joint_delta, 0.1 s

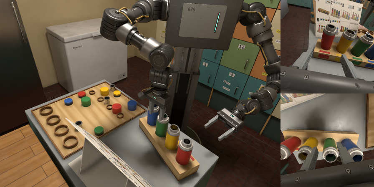R joints 92 25 -110 99 -70 -2 24, 517 -193 976, 1 0 -100, -65 -76 -1, 51. L joints 26 34 -51 99 -21 -10 41, 544 72 931, 51 -77 -37, -83 -56 0, 74. Torso joints 855. Base. Camera 1185 -211 1550, -82 -7 -57, -11 99 3

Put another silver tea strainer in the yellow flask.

R490580491597502459510500 B500500500
